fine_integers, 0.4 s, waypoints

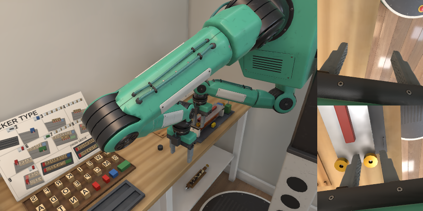R 330 39 91, 0 0 -100, -100 0 0, 32. L 264 271 90, 0 1 -100, -100 0 0, 73. Base. Camera -131 801 694, 60 -63 -49, -74 -67 -5
32982,3888,9056,22207,-22220,-11,3152,26370,27075,8974,-22107,22186,49,7344,0,0,0

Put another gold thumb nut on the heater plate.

33477,1873,11660,22125,-22216,33,4552,26365,27009,8994,-22274,22198,-7,7344,0,0,0
